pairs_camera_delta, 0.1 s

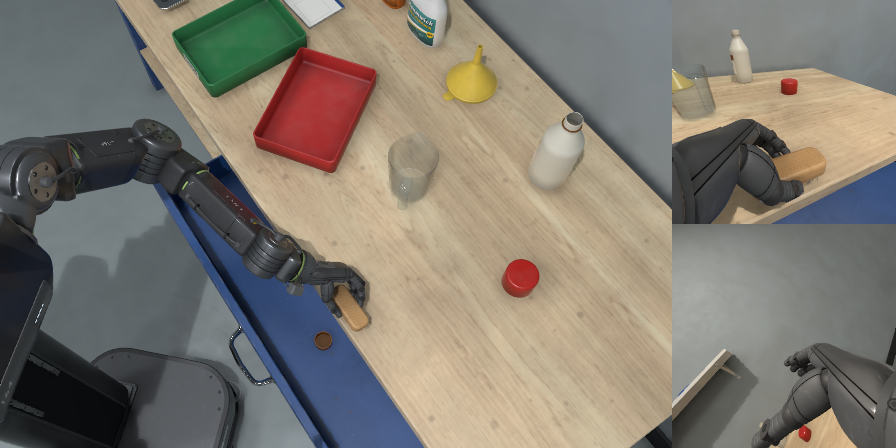R -60 304 760, 37 -88 28, 92 33 -19, 81, tips 13 -10 103, 18 89 104, 3 89 105, -11 90 102, -24 88 86. L 25 155 1276, 33 82 46, -85 47 -23, 31, tips 13 -16 104, 17 -60 105, 3 -59 105, -11 -56 102, -23 -69 92. Camera 2159, -3 -43 -90

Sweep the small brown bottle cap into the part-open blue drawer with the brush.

R: position x=+0 y=+0 z=+0 rotation rx=+0.0 ry=+0.1 rz=+0.0 | L: position x=-10 y=-33 z=-13 rotation rx=+0.1 ry=-0.1 rz=-1.4 grip=-15 thumb thumb_x=+1 thumb_y=-24 thumb_z=-7 index index_x=+0 index_y=+14 index_z=-4 middle middle_x=+0 middle_y=+6 middle_z=-1 ring ring_x=+0 ring_y=+4 ring_z=-1 little little_x=+0 little_y=+0 little_z=+0
